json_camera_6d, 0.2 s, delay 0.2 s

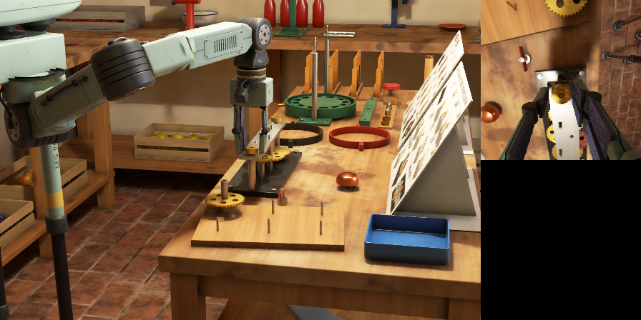R 25 -35 1773, 1 96 29, -95 -8 31, 37. Base. Camera 603, -1 -96 -29
{"arm": {"position": [0.025, -0.035, 1.773], "rotation": [-0.319, 0.282, -0.905, -0.948, -0.083, 0.309], "gripper": 0.037}, "base": [0.000, 0.000, 0.000]}

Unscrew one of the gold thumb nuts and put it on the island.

{"arm": {"position": [0.025, -0.035, 1.773], "rotation": [-0.319, 0.282, -0.905, -0.948, -0.083, 0.309], "gripper": 0.000}, "base": [0.000, 0.000, 0.000]}
